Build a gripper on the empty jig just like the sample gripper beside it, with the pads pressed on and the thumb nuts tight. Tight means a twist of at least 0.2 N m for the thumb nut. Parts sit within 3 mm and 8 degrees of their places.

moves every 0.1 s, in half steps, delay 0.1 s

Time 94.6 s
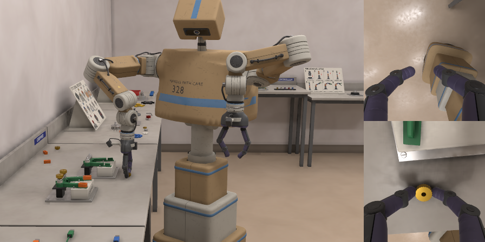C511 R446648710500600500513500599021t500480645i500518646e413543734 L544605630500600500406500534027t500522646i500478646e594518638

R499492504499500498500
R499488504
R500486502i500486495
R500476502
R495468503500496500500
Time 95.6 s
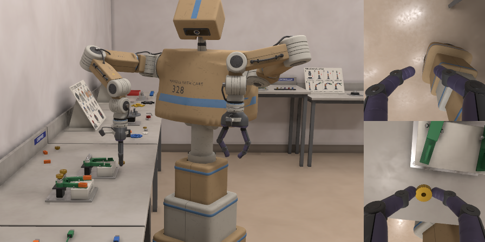C511 R438634710501600500485500599021t500480646i500517646e408532741 L544605630500600500406500534027t500522646i500478646e594518638

R407456509500412502500e469472558
R404466511500408502500e469492556
R407472509500410500500e475496547
R415482509500416500500e480506538
R428490508500428502500e488506524
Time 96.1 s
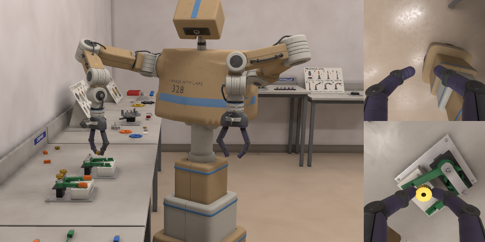C511 R414625712501600500420501560020t500480646i500517646e401526755 L544605630500600500406500534027t500522646i500478646e594518638

R451498506500450502500e493508513
R470504505500468502500e498510501
R487508503500484500500e496518501
R496506501
R501502502500500502500
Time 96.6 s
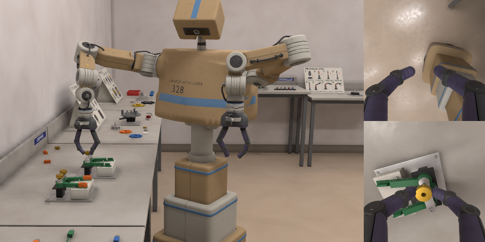C511 R404626713501600500405501530020t500480646i500517646e398528760 L544605630500600500406500534027t500522646i500478646e594518638

hold
R501498502
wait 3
R502496500
R504496501
hold
hold
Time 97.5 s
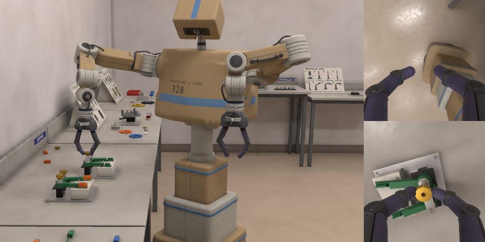C511 R404627713500600500405500530020t500480646i500517646e398529759 L544605630500600500406500534027t500522646i500478646e594518638

hold
R500500502t500510496i500487496
R498502501
R498502501
R500504502
R500504502
